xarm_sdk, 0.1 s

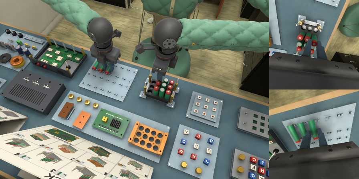R 698 -90 23, 0 0 -100, 0 100 0, 23. L 700 145 90, 1 0 -100, -100 -1 -1, 17. Base. Camera 1134 222 698, -47 -21 -86, -38 93 -1
right.set_servo_cartesian([697.6, -89.5, 22.9, 179.7, 0.0, -179.9])
right.set_gripper_position(176)
left.set_servo_cartesian([699.7, 145.0, 89.7, -179.7, -0.3, -89.7])
left.set_gripper_position(130)
base.move(0.0, 0.0, 0.0)

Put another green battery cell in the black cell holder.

right.set_servo_cartesian([697.3, -89.0, 16.4, 179.7, 0.0, -179.9])
left.set_servo_cartesian([699.7, 145.1, 89.8, -179.6, -0.2, -89.7])
left.set_gripper_position(0)
base.move(-0.1, 0.1, 0.0)
